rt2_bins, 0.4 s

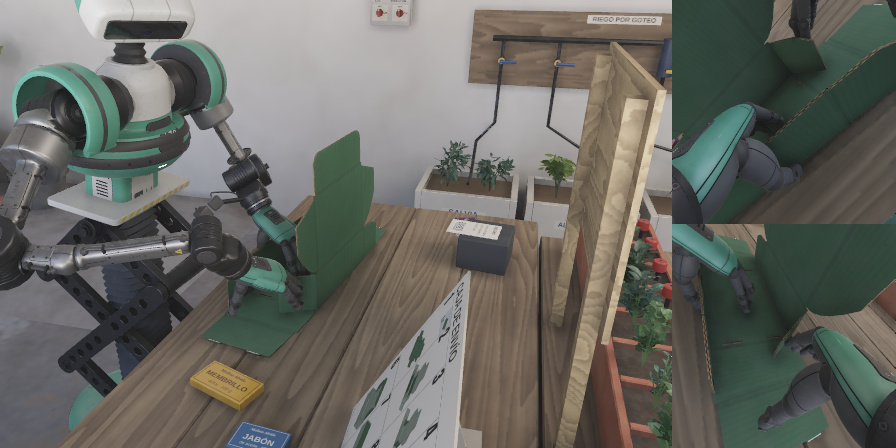R 451 -210 826, -18 19 -96, 70 71 1, 96, tips 15 -12 123, 20 106 124, 4 106 126, -12 107 121, -27 102 104. L 397 -33 798, 1 0 -100, -97 23 -1, 69, tips 18 -19 124, 21 -104 125, 4 -102 126, -13 -105 122, -28 -102 104. Base. Camera 907 -1038 1406, -32 86 -41, 94 35 0

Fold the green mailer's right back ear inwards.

0 118 153 128 134 134 114 0 128 128 128 128 128 128 128 128 128 128 128 128 128 128 128 128 128 128 128 128 128 76 128 128 128 128 128 128 128 128 128 128 128 128 128 128 128 128 128 128
